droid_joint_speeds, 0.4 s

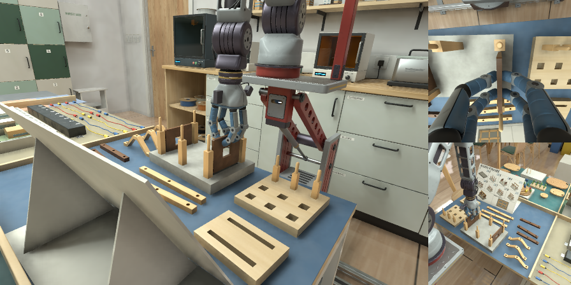R joints -11 42 133 -4 4 -74, 594 73 122, 0 0 -100, 2 100 0, 1, tips 19 -8 146, 18 9 146, -18 9 146, -18 -9 146. Torso joints 520. Base. Camera 1093 470 356, -70 -62 -36, -67 74 3

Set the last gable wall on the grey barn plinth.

[0.00, 0.01, 0.00, -0.01, -0.01, 0.01, 1.00, 0.000, 0.000, 0.000, 0.000, 0.000, 0.000, 0.000, 0.000, 0.000, 0.000, 0.000, 0.000, 0.000, 0.000, 0.000, 0.000]
